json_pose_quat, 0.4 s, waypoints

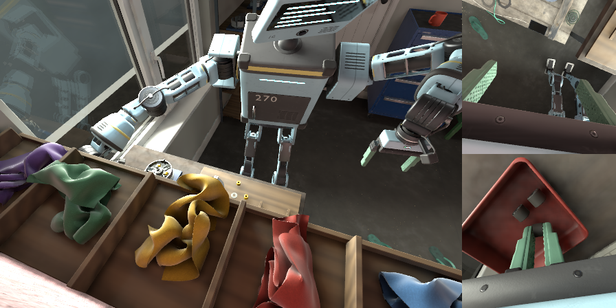R 519 -656 845, 0 0 -100, 64 77 0, 13. L 432 340 1122, 0 0 -100, 0 -100 0, 110. Base. Camera 940 -54 1685, -63 -12 -76, -18 98 -1
{"right": {"position": [0.519, -0.656, 0.845], "rotation": [0.001, 0.341, 0.940, 0.002], "gripper": 0.013}, "left": {"position": [0.432, 0.340, 1.122], "rotation": [0.000, 1.000, 0.000, 0.000], "gripper": 0.110}, "base": [0.000, 0.000, 0.000]}

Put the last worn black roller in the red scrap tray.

{"right": {"position": [0.519, -0.656, 0.844], "rotation": [0.001, 0.340, 0.940, 0.002], "gripper": 0.028}}
